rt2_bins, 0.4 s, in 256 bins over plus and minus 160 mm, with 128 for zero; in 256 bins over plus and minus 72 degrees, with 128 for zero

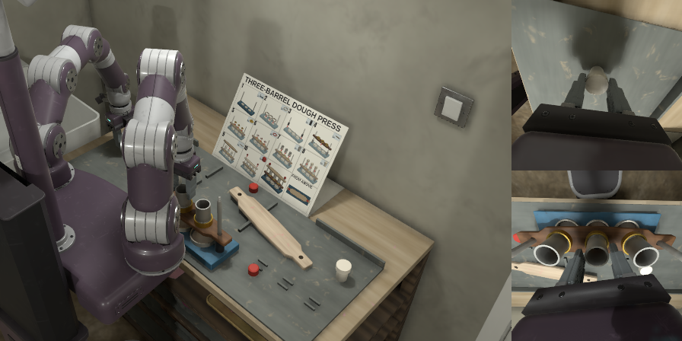R 334 0 166, 0 0 -100, -12 99 0, 47. L 460 388 65, 0 0 -100, 100 -9 0, 40. Base. Camera -467 -836 1226, 61 45 -65, 62 -78 4

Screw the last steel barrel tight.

0 128 128 128 128 128 129 144 128 128 128 128 128 128 155 128 128 128
